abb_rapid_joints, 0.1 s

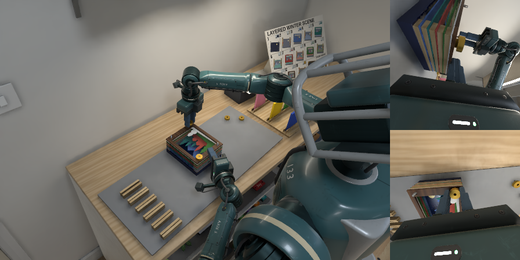R joints 85 16 -84 54 -96 90 -149, 602 -130 905, 0 0 -100, 11 -99 0, 23. L joints 18 18 -64 113 -44 -41 -25, 444 -74 895, 85 -52 -5, 4 -3 100, 0. Torso joints 360. Base. Camera 9 515 1694, 48 -55 -69, -73 -68 3
T_ROB_R: MoveAbsJ [85.1,16.5,-84.4,54.3,-96.2,90.5,-148.6], vmax, fine, tool0;
T_ROB_R: g_MoveTo 23.1;
T_ROB_L: MoveAbsJ [18.1,17.7,-63.8,112.6,-43.8,-40.8,-25.1], vmax, fine, tool0;
T_ROB_L: g_MoveTo 0.0;
Set_torso [360.5];
Set_base [0.0,0.0,0.0];

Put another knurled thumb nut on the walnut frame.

T_ROB_R: MoveAbsJ [84.9,16.4,-84.5,53.9,-96.2,90.3,-148.8], vmax, fine, tool0;
T_ROB_R: g_MoveTo 0.0;
T_ROB_L: MoveAbsJ [18.2,17.8,-64.0,112.3,-42.8,-41.2,-25.5], vmax, fine, tool0;
T_ROB_L: g_MoveTo 0.5;
